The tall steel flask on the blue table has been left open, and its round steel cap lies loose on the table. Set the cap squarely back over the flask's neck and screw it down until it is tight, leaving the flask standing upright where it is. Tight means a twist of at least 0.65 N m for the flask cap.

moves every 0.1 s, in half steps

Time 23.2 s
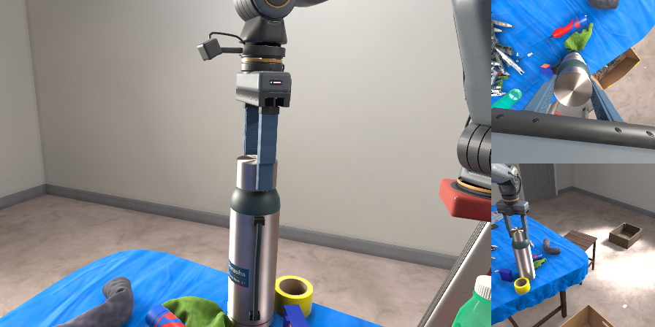C514 R508542382500600500482500598066e601440419

R501542502503584498500
R499540503503582498500
R499540503503584498500
R499540503503586498500
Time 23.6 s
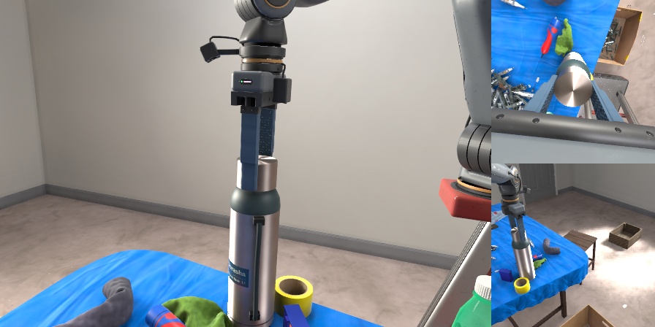C514 R508542382499600499536501593066e601440419

R499542503503586498500
R499542503503584498500
R499542503503584498500
R499542503503584498500
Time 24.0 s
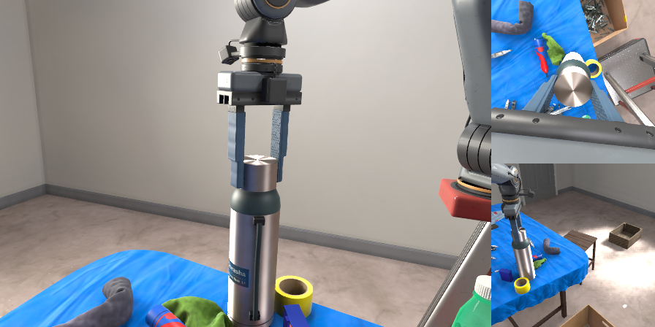C514 R508542382499600499589501546066e601440419

R500542504503582498500
R500542504503584498500
R500544504503582498500
R500544504503564498500
